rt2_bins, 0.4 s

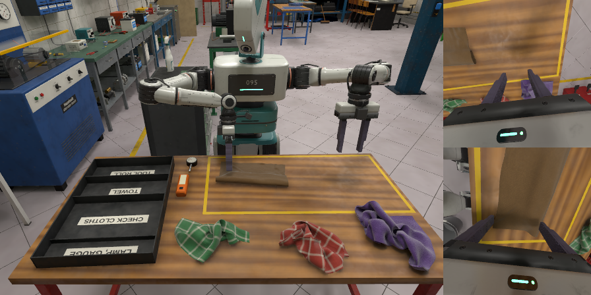R 349 -103 865, 25 1 -97, 97 0 25, 128. L 467 330 1002, 14 0 -99, -1 100 0, 60. Base. Camera 1299 -106 1535, -85 -2 -53, -1 100 -2

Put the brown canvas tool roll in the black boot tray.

0 134 132 140 127 138 126 20 128 128 128 128 128 128 136 128 128 128
